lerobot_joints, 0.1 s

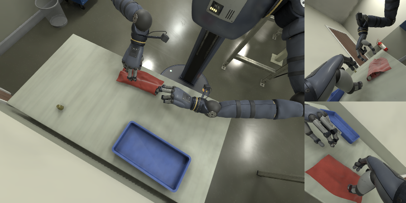R joints 38 55 -46 132 37 -80 50, 469 -192 942, 5 1 -100, 98 19 5, 50, tips 15 14 124, 23 80 126, 6 79 125, -10 40 66, -21 39 59. L joints 63 41 -96 99 -145 -21 -157, 494 -38 932, 26 -75 -61, -11 61 -79, 43, tips 15 -18 124, 24 -76 125, 6 -76 125, -10 -40 66, -21 -39 59. Torso joints 706. Camera 756 48 1536, -33 -16 -93, -54 84 5
{"right_j1.pos": 37.6, "right_j2.pos": 55.0, "right_j3.pos": -46.0, "right_j4.pos": 131.7, "right_j5.pos": 37.0, "right_j6.pos": -79.6, "right_j7.pos": 49.7, "right_grip.pos": 52, "right_thumb_x.pos": 15.1, "right_thumb_y.pos": 14.2, "right_thumb_z.pos": 124.2, "right_index_x.pos": 23.3, "right_index_y.pos": 79.6, "right_index_z.pos": 125.6, "right_middle_x.pos": 6.0, "right_middle_y.pos": 79.4, "right_middle_z.pos": 125.4, "right_ring_x.pos": -9.8, "right_ring_y.pos": 40.3, "right_ring_z.pos": 66.0, "right_little_x.pos": -21.4, "right_little_y.pos": 39.1, "right_little_z.pos": 59.2, "left_j1.pos": 62.6, "left_j2.pos": 40.8, "left_j3.pos": -96.3, "left_j4.pos": 98.7, "left_j5.pos": -145.5, "left_j6.pos": -21.4, "left_j7.pos": -156.5, "left_grip.pos": 45, "left_thumb_x.pos": 15.3, "left_thumb_y.pos": -18.1, "left_thumb_z.pos": 124.2, "left_index_x.pos": 24.0, "left_index_y.pos": -76.0, "left_index_z.pos": 125.5, "left_middle_x.pos": 6.3, "left_middle_y.pos": -75.8, "left_middle_z.pos": 125.3, "left_ring_x.pos": -9.5, "left_ring_y.pos": -40.2, "left_ring_z.pos": 65.6, "left_little_x.pos": -21.5, "left_little_y.pos": -39.5, "left_little_z.pos": 59.4, "t1.pos": 706.0}

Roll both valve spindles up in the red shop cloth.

{"right_j1.pos": 36.9, "right_j2.pos": 56.7, "right_j3.pos": -45.3, "right_j4.pos": 131.8, "right_j5.pos": 38.0, "right_j6.pos": -78.0, "right_j7.pos": 48.8, "right_grip.pos": 52, "right_thumb_x.pos": 15.0, "right_thumb_y.pos": 14.5, "right_thumb_z.pos": 124.2, "right_index_x.pos": 23.5, "right_index_y.pos": 80.3, "right_index_z.pos": 125.6, "right_middle_x.pos": 6.0, "right_middle_y.pos": 79.9, "right_middle_z.pos": 125.3, "right_ring_x.pos": -9.9, "right_ring_y.pos": 40.5, "right_ring_z.pos": 65.4, "right_little_x.pos": -20.8, "right_little_y.pos": 38.7, "right_little_z.pos": 58.4, "left_j1.pos": 58.5, "left_j2.pos": 38.4, "left_j3.pos": -93.5, "left_j4.pos": 99.0, "left_j5.pos": -145.0, "left_j6.pos": -18.8, "left_j7.pos": -160.2, "left_grip.pos": 45, "left_thumb_x.pos": 15.4, "left_thumb_y.pos": -17.7, "left_thumb_z.pos": 124.2, "left_index_x.pos": 24.0, "left_index_y.pos": -76.5, "left_index_z.pos": 125.4, "left_middle_x.pos": 6.2, "left_middle_y.pos": -76.3, "left_middle_z.pos": 125.3, "left_ring_x.pos": -9.5, "left_ring_y.pos": -40.2, "left_ring_z.pos": 65.7, "left_little_x.pos": -21.3, "left_little_y.pos": -39.5, "left_little_z.pos": 59.6, "t1.pos": 706.0}
